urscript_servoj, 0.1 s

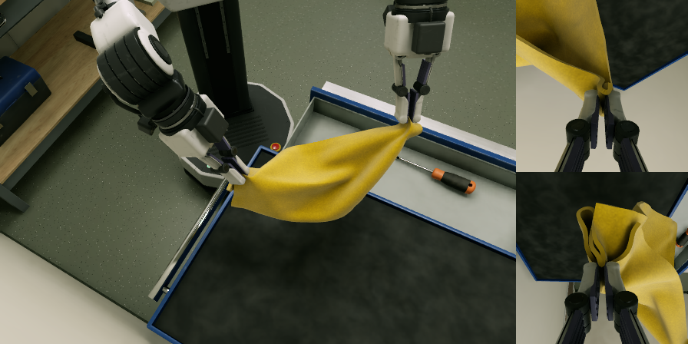R joints 121 -6 28 25 -72 -50, 788 -93 1231, 31 39 -87, -79 62 0, 4. L joints 132 -5 40 10 -59 -12, 801 168 1291, 53 -13 -84, 24 97 -1, 4. Torso joints 700. Camera 1087 -117 1766, -47 9 -88, 28 96 -5
servoj([2.1150, -0.1061, 0.4888, 0.4400, -1.2637, -0.8665]) # right
rq_move(243) # right
servoj([2.3054, -0.0815, 0.7064, 0.1729, -1.0267, -0.2058]) # left
rq_move(243) # left
set_torso([0.700])

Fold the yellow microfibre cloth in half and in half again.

servoj([2.1216, -0.1059, 0.5035, 0.4428, -1.2552, -0.8700]) # right
rq_move(255) # right
servoj([2.3062, -0.0807, 0.7095, 0.1723, -1.0244, -0.2060]) # left
rq_move(255) # left
